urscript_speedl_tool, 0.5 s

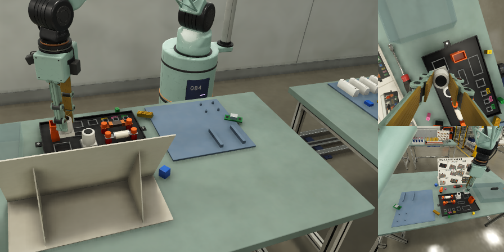R -323 691 1005, 2 100 0, 12 -1 99, 40. Base. Camera 1617, 5 56 83, 100 -10 0

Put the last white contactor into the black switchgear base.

speedl(in_tool([0.022, -0.005, 0.077, 0.00, 0.01, 0.00]), a=5)
rq_move(253)
set_base([0.000, 0.000, 0.000])
